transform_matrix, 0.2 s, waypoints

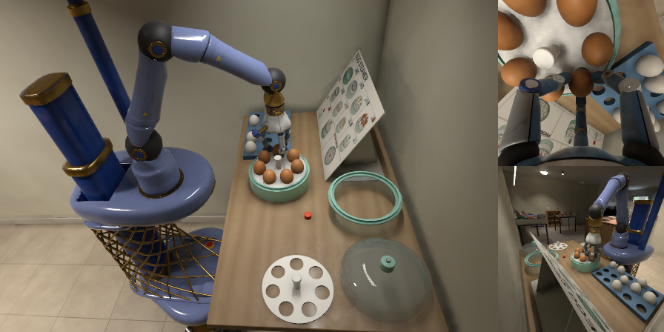R 465 118 96, -1 0 -100, -38 93 0, 36, tips 0 -26 146, 23 13 146, -22 13 146. Base. Camera 582 -702 780, -20 71 -67, 98 15 -13
matrix: -0.926 -0.379 -0.005 0.465 -0.379 0.926 -0.002 0.118 0.006 0.000 -1.000 0.096; gripper: 0.036; thumb: 0.000 -0.026 0.146; index: 0.023 0.013 0.146; middle: -0.022 0.013 0.146
base: 0.000 0.000 0.000

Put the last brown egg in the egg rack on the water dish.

matrix: -0.924 -0.383 -0.006 0.465 -0.383 0.924 -0.003 0.118 0.007 0.000 -1.000 0.091; gripper: 0.022; thumb: 0.000 -0.021 0.144; index: 0.016 0.009 0.144; middle: -0.014 0.009 0.143
